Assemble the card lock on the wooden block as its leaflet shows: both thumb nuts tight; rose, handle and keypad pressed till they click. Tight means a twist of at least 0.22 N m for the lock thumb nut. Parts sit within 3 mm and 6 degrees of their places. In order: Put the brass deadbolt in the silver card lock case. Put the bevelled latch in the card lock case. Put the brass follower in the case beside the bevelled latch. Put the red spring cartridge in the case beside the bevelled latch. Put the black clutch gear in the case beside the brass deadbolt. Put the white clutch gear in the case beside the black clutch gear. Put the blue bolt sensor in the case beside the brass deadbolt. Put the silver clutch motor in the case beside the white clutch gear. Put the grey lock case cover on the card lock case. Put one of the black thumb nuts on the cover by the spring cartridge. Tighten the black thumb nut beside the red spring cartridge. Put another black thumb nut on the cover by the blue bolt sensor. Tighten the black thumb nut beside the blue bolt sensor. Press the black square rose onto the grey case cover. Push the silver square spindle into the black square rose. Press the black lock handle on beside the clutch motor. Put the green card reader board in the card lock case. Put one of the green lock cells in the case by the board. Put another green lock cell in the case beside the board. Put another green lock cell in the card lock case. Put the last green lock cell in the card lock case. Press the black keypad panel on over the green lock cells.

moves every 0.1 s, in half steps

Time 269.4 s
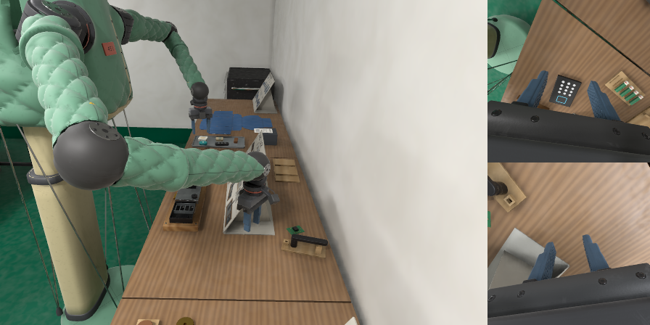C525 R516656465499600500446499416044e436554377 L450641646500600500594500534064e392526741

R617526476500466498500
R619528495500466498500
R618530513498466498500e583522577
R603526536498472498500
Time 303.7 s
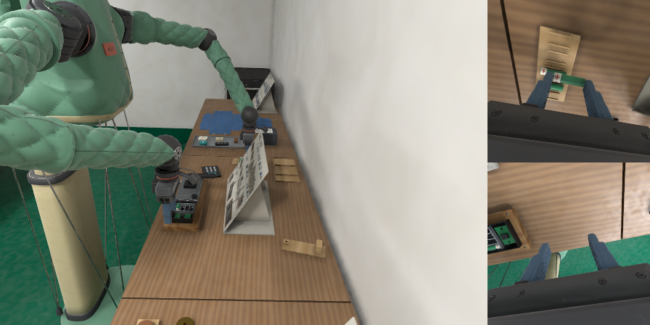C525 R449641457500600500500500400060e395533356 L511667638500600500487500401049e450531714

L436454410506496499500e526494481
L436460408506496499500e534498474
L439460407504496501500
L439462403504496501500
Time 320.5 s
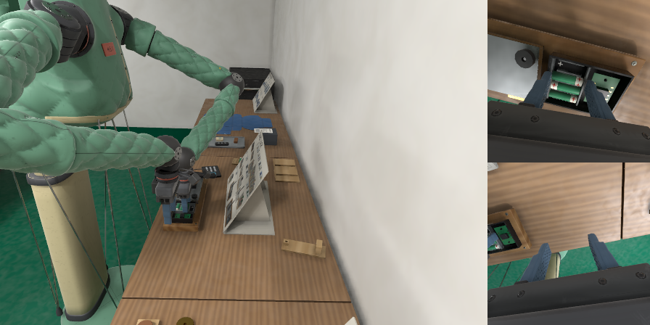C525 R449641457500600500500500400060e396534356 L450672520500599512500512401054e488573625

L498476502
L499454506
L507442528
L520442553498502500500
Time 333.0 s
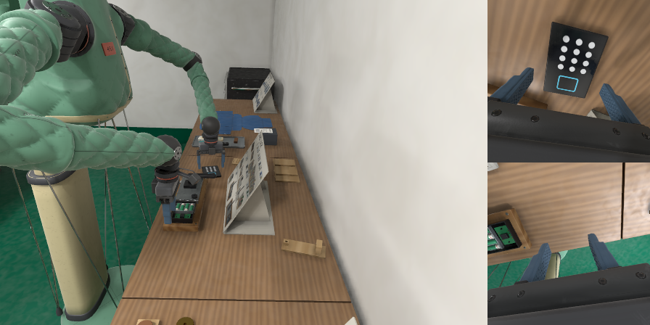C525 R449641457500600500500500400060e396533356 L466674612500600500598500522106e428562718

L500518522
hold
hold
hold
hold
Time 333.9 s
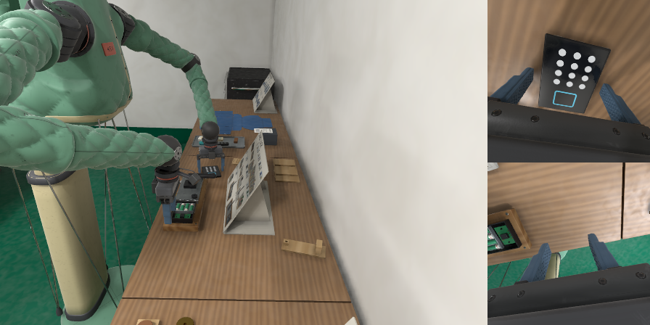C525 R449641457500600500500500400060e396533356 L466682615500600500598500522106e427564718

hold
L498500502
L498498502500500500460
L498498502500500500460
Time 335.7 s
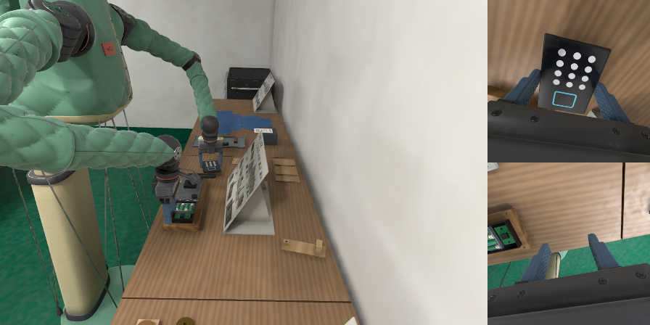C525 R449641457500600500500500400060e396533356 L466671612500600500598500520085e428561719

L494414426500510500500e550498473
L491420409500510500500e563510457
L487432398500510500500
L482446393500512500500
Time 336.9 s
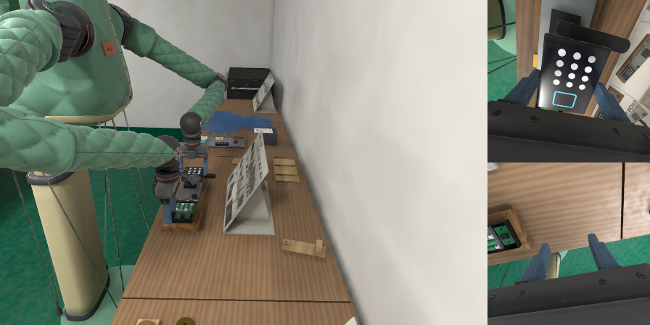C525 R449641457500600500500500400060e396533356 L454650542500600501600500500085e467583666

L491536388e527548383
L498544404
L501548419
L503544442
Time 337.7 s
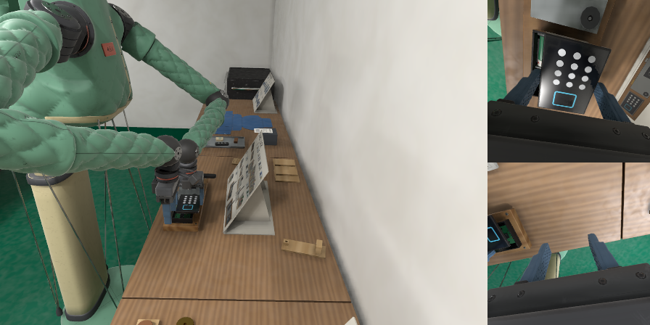C525 R449641457500600500500500400060e396534356 L454665514500600500600500500085e470595638

hold
hold
L488504500
L476510499
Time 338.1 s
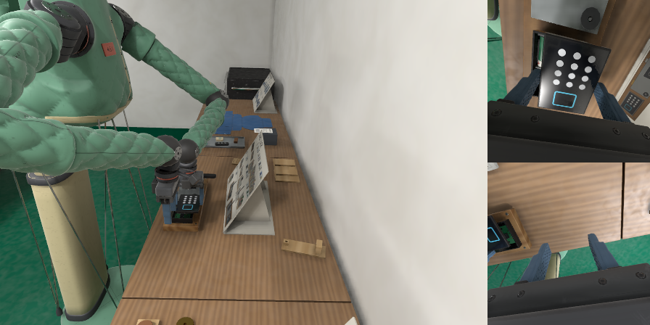C525 R449641457500600500500500400060e396534356 L453666514500600500600500500085e470596638

L470510498
L474508497500500502500
L484508499
L494508501
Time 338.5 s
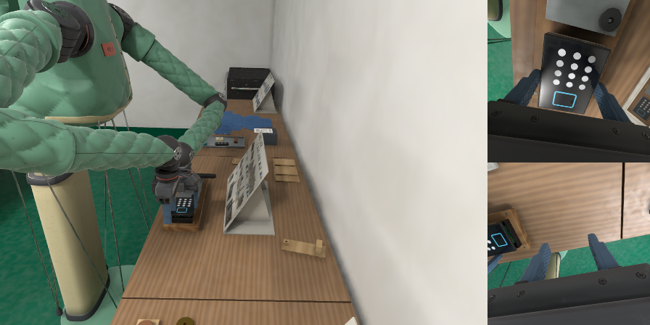C525 R449641457500600500500500400060e396534356 L448668513499600500600501500085e468598637

L498508502
L500508502
L500506502
L498504502
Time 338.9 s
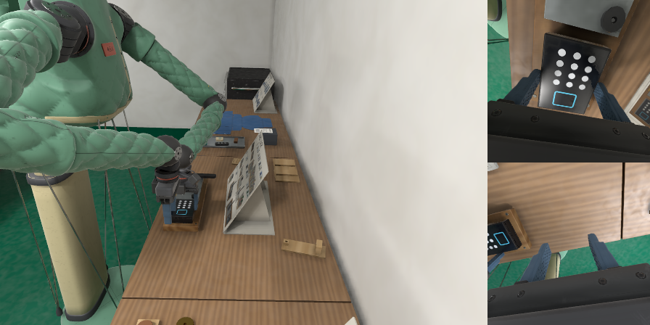C525 R449641457500600500500500400060e396534356 L448671513499600500600501500085e468599637

L498504502
L497506504
L499506504502500500500
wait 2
L499502504
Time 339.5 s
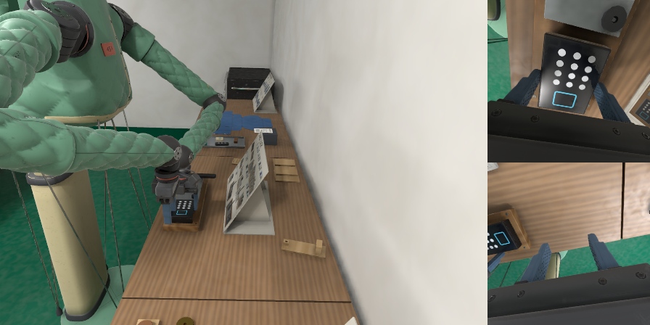C525 R449641457500600500500500400060e396534356 L448671513500600499600500500085e468599637

L500496502
L498494502
L498492502
hold
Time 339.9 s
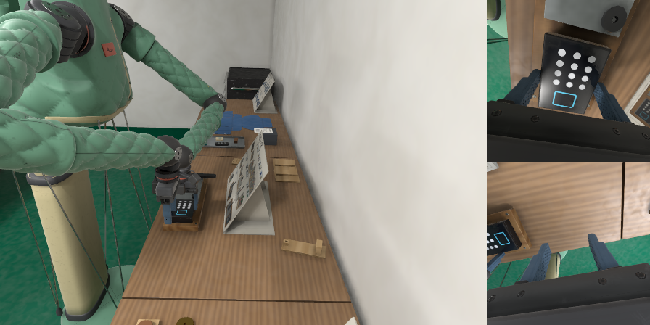C525 R449641457500600500500500400060e396534356 L448671513500600500600500500085e468599637

hold
hold
L500492502502500500514
L500492502502500500513
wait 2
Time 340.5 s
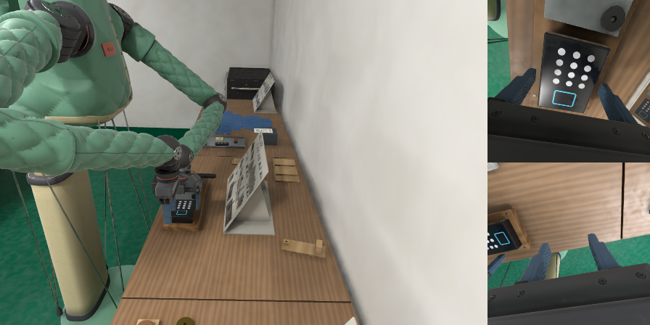C525 R449641457500600500500500400060e396534356 L448670513500600500600500500098e468599637

hold
L497500504
L497492504
L497480504
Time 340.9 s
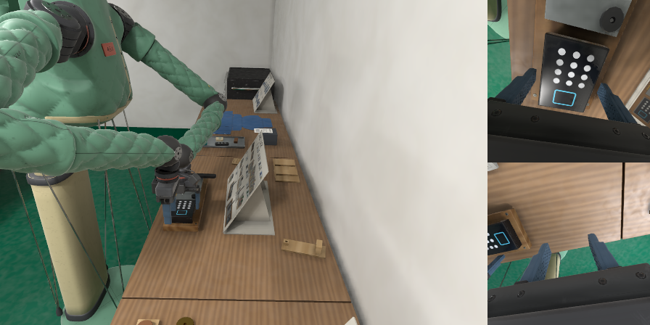C525 R449641457500600500500500400060e396534356 L448669513500600500600500500098e468599637

L495462505
L491444513
L486422518
L480400519
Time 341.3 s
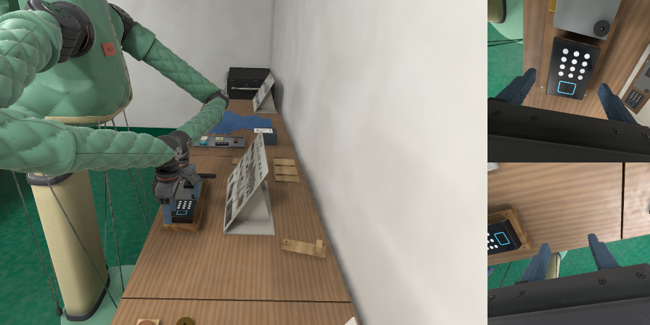C525 R449641457500600500500500400060e396534356 L446655516500600500600500500098e471595639

L479394512
L480402498
L482426486
L485448483
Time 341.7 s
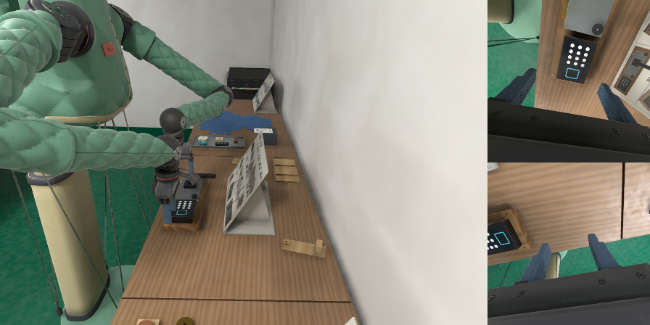C525 R449641457500600500500500400060e396534356 L443638515500600500600500500098e475590636

L490468488
L497484495
hold
hold
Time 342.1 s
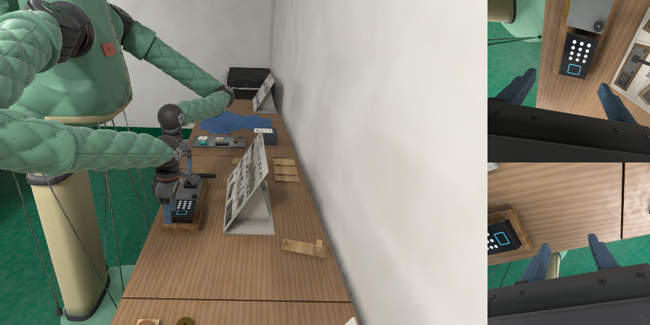C525 R449641457500600500500500400060e396534356 L442634513500600501600500500098e477589634

hold
hold
hold
hold
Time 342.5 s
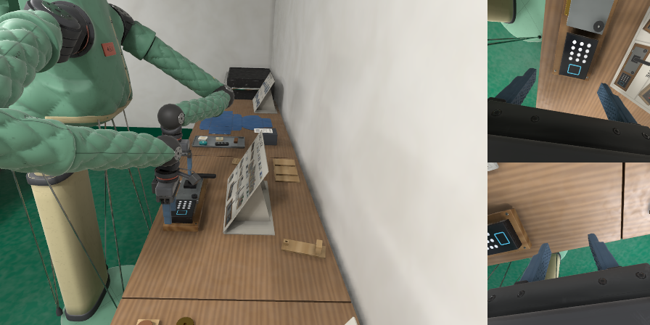C525 R449641457500600500500500400060e396534356 L442634513500600501600500500098e477589634

hold
hold
hold
hold
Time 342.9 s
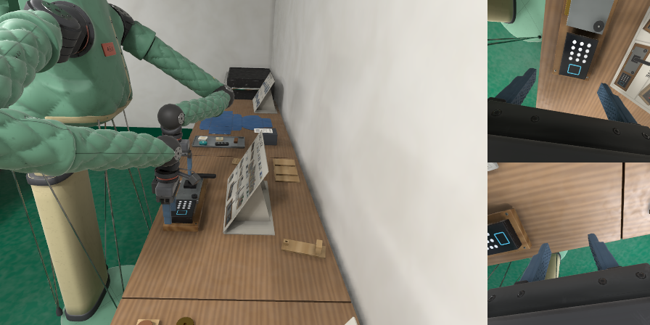C525 R449641457500600500500500400060e396534356 L442634513500600500600500500098e477589634

done
